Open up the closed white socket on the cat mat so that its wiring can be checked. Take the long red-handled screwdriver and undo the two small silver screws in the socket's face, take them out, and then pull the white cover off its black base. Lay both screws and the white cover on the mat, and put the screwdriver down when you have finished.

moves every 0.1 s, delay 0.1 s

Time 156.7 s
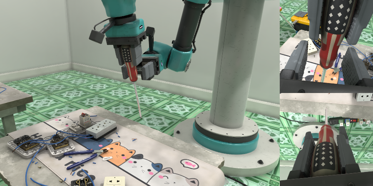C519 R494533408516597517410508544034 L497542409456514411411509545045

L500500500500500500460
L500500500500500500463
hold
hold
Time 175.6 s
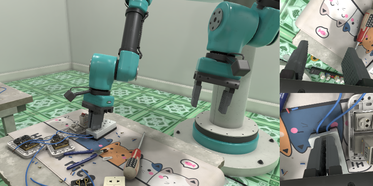C519 R463589417484597481422500562005 L542555377480597485403483516056

hold
R500501500500500500508
hold
hold
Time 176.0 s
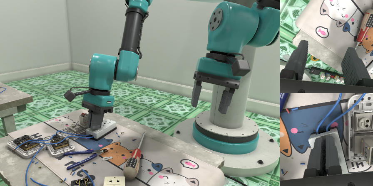C519 R463589417485597481422500562004 L542555377480597485403483516056

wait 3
R501499500
R501498500
R500498500
hold
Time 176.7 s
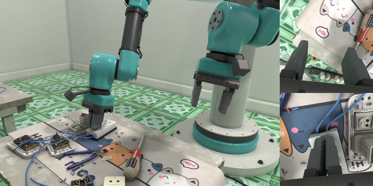C519 R463588417484597481422500562004 L542555377480597485403483516056

R499499500
hold
hold
R500496500500500500509
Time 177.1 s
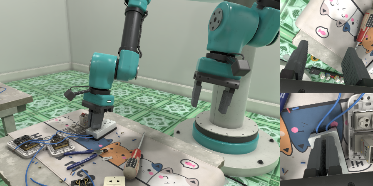C519 R463588417485597481422500562004 L542555377480597485403483516056

R500493500
R501493500
R504495500
R512496500
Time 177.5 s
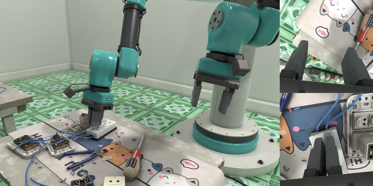C519 R464585417484597481422500562005 L542555377480597485403483516056

R521499500
R526501500
R526500500
R526500500
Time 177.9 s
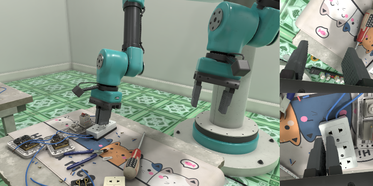C519 R472585417484597481422499562005 L542555377480597485403483516056

R524501500
R522504500
R518508499
R516511499
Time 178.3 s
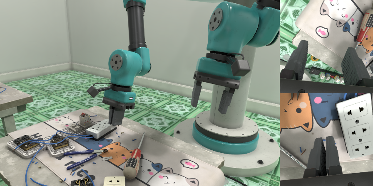C519 R482586417484597481422500562005 L542555377480597485403483516056

R514512500
R513513500
R512512500
R507509499
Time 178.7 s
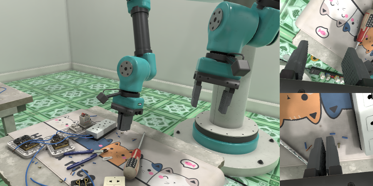C519 R488592417485597481422500562005 L542555377480597485403483516056

R502507500
hold
hold
R500500500
